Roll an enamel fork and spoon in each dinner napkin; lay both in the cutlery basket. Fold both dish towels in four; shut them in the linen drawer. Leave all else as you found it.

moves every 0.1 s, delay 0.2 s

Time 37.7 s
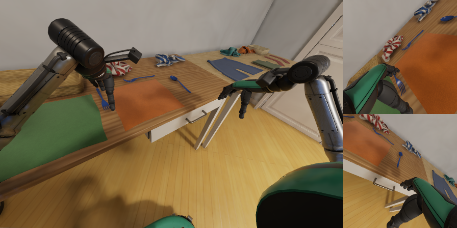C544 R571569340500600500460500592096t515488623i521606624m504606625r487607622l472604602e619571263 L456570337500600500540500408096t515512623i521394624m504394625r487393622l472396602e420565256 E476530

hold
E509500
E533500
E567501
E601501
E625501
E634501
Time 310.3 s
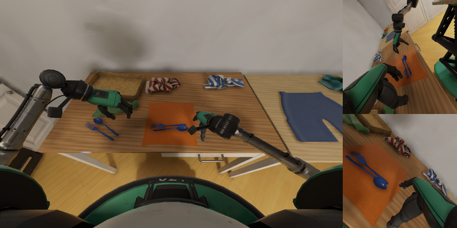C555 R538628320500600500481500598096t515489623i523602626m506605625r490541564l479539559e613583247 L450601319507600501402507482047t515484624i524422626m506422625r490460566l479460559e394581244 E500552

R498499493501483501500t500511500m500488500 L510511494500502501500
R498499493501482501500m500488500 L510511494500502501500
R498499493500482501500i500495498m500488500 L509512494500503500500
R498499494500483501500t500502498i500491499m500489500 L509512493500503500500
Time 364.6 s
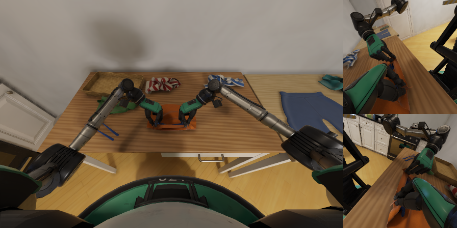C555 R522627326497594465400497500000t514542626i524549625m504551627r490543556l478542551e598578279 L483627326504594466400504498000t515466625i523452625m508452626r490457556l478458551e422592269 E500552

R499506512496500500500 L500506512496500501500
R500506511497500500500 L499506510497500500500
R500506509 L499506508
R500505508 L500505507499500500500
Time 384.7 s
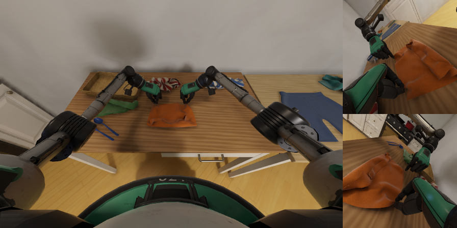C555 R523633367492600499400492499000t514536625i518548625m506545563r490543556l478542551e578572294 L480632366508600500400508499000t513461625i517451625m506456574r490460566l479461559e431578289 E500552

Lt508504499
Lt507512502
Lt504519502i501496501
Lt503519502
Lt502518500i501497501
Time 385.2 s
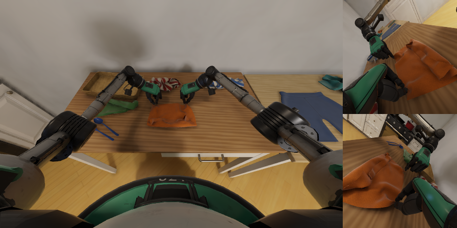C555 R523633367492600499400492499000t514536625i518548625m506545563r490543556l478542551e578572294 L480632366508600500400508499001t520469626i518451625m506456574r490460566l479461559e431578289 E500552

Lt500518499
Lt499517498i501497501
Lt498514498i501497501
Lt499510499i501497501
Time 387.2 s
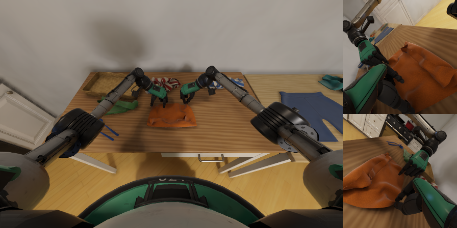C555 R523633367492600499400492499000t514536625i518548625m506545563r490543556l478542551e578572294 L488635362505600499401505511051t519513623i521437628m506456574r490460566l479461559e437578291 E500552

hold
hold
Li500499500
hold
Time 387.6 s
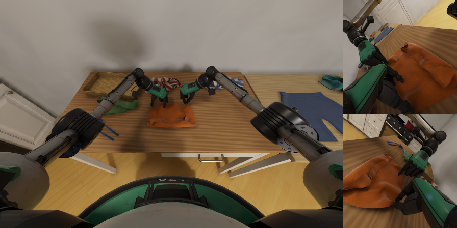C555 R523633367492600499400492499000t514536625i518548625m506545563r490543556l478542551e578572294 L488635362505600499401505511051t519513623i522437628m506456574r490460566l479461559e437578291 E500552

hold
Li500501500
hold
hold
Li500499500
hold
hold
Li500501500
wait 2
Li500499500
hold
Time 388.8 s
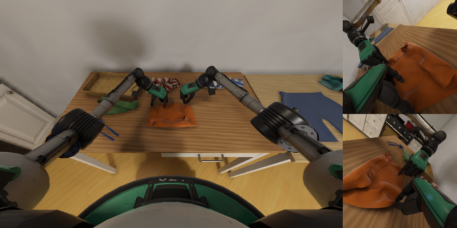C555 R523633367492600499400492499000t514536625i518548625m506545563r490543556l478542551e578572294 L488635362505600499401505511051t519513623i522437628m506456574r490460566l479461559e437578291 E500552

hold
Li500501500
hold
Li500501500
Li500499500
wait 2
Li500501500
hold
Li500501500
Li500499500
Li500498500
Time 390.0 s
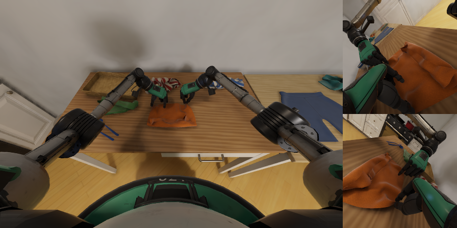C555 R523633367492600499400492499000t514536625i518548625m506545563r490543556l478542551e578572294 L488635362505600499401505511051t519513623i522437628m506456574r490460566l479461559e437578291 E500552

hold
Li500501500
Li500502499
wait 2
Li499503499
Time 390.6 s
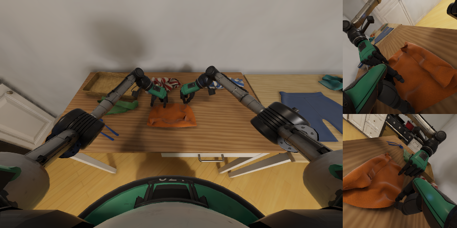C555 R523633367492600499400492499000t514536625i518548625m506545563r490543556l478542551e578572294 L488635362505600499401505511051t519513623i522437628m506456574r490460566l479461559e437578291 E500552

Li499504499
Li500504499
Li500503499
hold
L499501500
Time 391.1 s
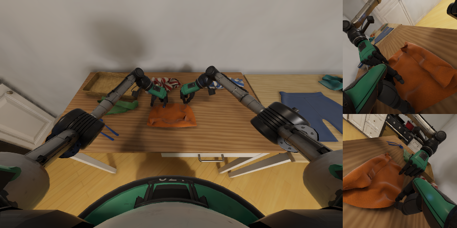C555 R523633367492600499400492499000t514536625i518548625m506545563r490543556l478542551e578572294 L488635362505600499401505511049t519513623i521441626m506456574r490460566l479461559e437578291 E500552

L499503501
L499505501
L499505501
L498505501
L498504501
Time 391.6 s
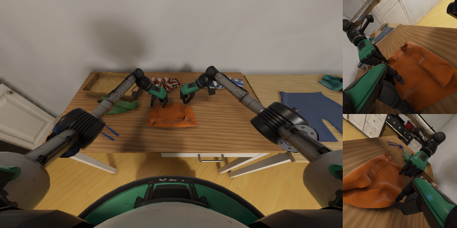C555 R523633367492600499400492499000t514536625i518548625m506545563r490543556l478542551e578572294 L488636363505600499401505511048t519513623i521443626m506456574r490460566l479461559e438577291 E500552

L499503500
hold
hold
hold
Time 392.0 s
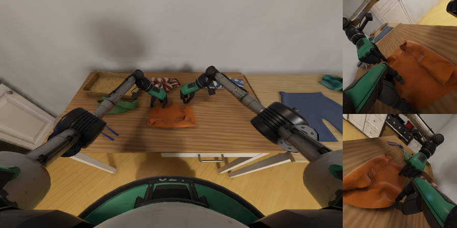C555 R523633367492600499400492499000t514536625i518548625m506545563r490543556l478542551e578572294 L487638363505600499401505511049t520513623i521443626m506456574r490460566l479461559e438577292 E500552

Lt495491502i496502500
Lt496490502i496504500
Lt496490501i496505500
Li499506499
Lt499493500i500506498
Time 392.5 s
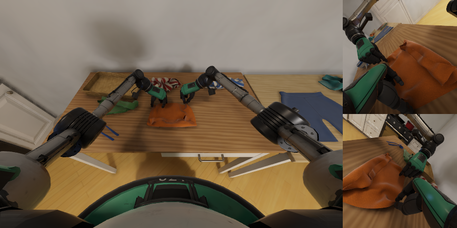C555 R523633367492600499400492499000t514536625i518548625m506545563r490543556l478542551e578572295 L487638363505600499401505511043t516508624i517445626m506456574r490460566l479461559e438577292 E500552

L500502500500500499500t500492500i501506498
L498502500t500492501
L495502500t500492500i500501500
L493502500t500492500
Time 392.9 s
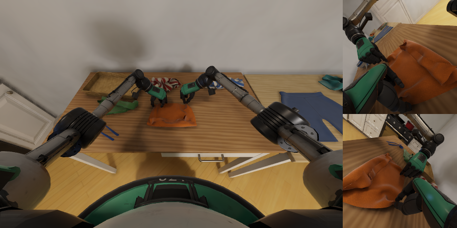C555 R523633367492600499400492499000t514536625i518548625m506545563r490543556l478542551e578572295 L487638363505600499401505511032t515502624i517452624m506456574r490460566l479461559e438577292 E500552

L492502501t500492500
L492502500t500491501
L493502500t499490501
L493502500t499491500
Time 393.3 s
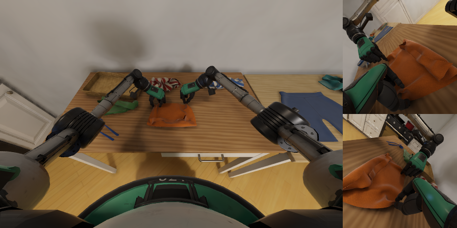C555 R523633367492600499400492499000t514536625i518548625m506545563r490543556l478542551e578572295 L484638364505600499401505511023t516493624i517452624m506456574r490460566l479461559e437577292 E500552

L494502500t499491500
L496502500t500491500
Lt500492500
Lt500491500i500497501
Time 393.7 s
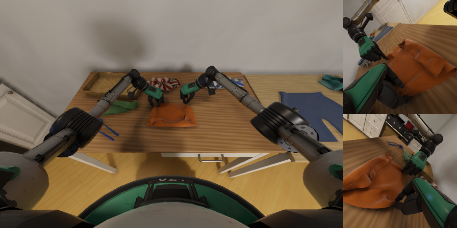C555 R523633367492600499400492499000t514536625i518548625m506545563r490543556l478542551e578572295 L482638364505600499401505511014t515483624i517452624m506456574r490460566l479461559e436577292 E500552

L500502499t500490500
Lt500490500
Lt500490499
Lt500490499
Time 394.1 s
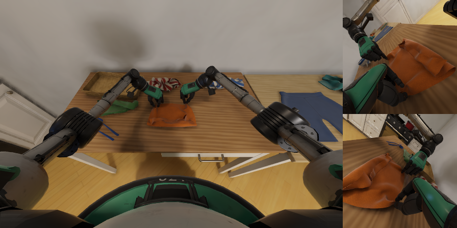C555 R523633367492600499400492499000t514536625i518548625m506545563r490543556l478542551e578572295 L482638364505600499401505511008t515476625i517450625m506456574r490460566l479461559e436577292 E500552

Lt500491499
hold
Lt500494500
L500498499t500494500
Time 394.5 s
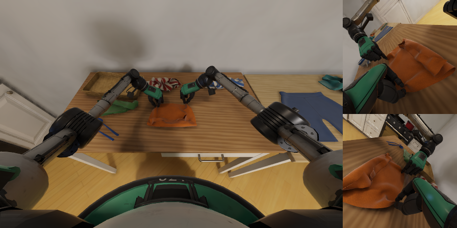C555 R523633367492600499400492499000t514536625i518548625m506545563r490543556l478542551e578572294 L482638364505600499401505511000t515467624i517449625m506456574r490460566l479461559e436577291 E500552

L499495499t500494500
L498492499t500494500
L498491499t500493500
L498492499t500492499
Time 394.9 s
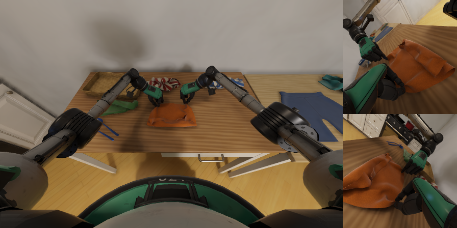C555 R523633367492600499400492499000t514536625i518548625m506545563r490543556l478542551e578572294 L481637363505600499401505511000t515462625i517448626m506456574r490460566l479461559e435577291 E500552

L499492499t500492499
Lt501493497i501508497
L500498499t502487495i502515495m500500498r500500498l500500498
Lt502481492i503521492m500500497r500500497
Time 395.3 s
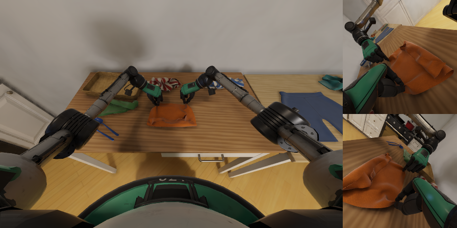C555 R523633367492600499400492499000t514536625i518548625m506545563r490543556l478542551e578572294 L481633363505600499401505511000t515459626i517445627m506456574r490460566l479461559e434577291 E500552

Li503521492m500500497l501500497
Lm500500497r500500497
Lt502479492m500500497r500500497l501499498
Lt502478492i502519491m500500497l501500498
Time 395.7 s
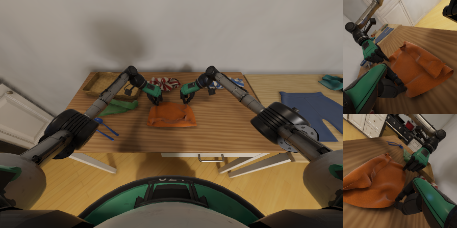C555 R523633367492600499400492499000t514536625i518548625m506545563r490543556l478542551e578572294 L481633363505600499401505511000t515459625i518449625m506456571r490460563l479461557e433577290 E500552

Lm500500497r500500497l500500498
Lm500500497l500500498
Li502521491m500500497r500499497l500500498
Lm500500497l500499498
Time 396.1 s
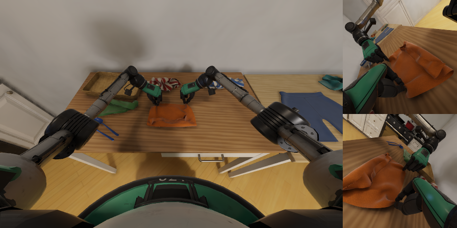C555 R523633367492600499400492499000t514536625i518548625m506545563r490543556l478542551e578572294 L481633363505600499401505511000t515457625i518447626m506456567r490460560l479460554e433577290 E500552

Lm500499498r500499498l500499498
Lm500499498r500499498
Ll500499499
Lr500499499
Lr500498499
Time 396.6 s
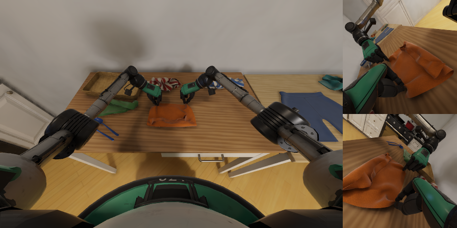C555 R523633367492600499400492499000t514536625i518548625m506545563r490543556l478542551e578572294 L481633363505600499401505511000t514457625i517448626m506455563r490458556l478459551e433577290 E500552

R501498499501500500500 L499498499
R503493495502501499500e516500495 L499494496502498501500e487503494
R506489491504501498500 L498491493504497501500
R507488489504500498500 L499489491505497500500
R507488488504500498500 L499488491504497500500
